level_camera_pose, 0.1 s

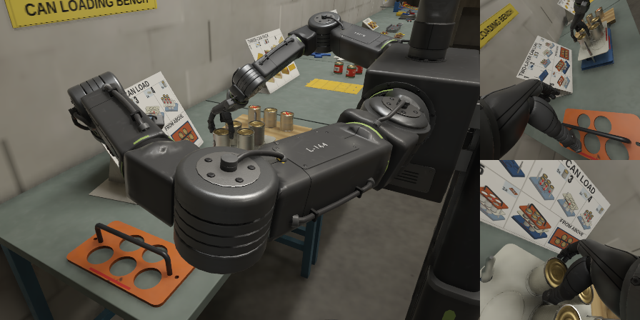R -59 443 975, 0 100 0, -77 0 64, 63, tips 13 1 104, 20 76 105, 5 77 106, -8 33 53, -18 32 48. L -213 346 586, 0 100 0, 21 0 -98, 81, tips 13 10 103, 18 -89 104, 3 -90 105, -11 -90 102, -24 -88 86. Base. Camera 587, 0 49 87, 100 1 0
R485611494500600500423500564063t500500500i500500500m500500500r500500500l500500500 L447586396500600500521500402081t500500500i500500500m500500500r500500500l500500500 B500500500

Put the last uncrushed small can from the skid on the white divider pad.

R490605498500600500419500559062t500501500
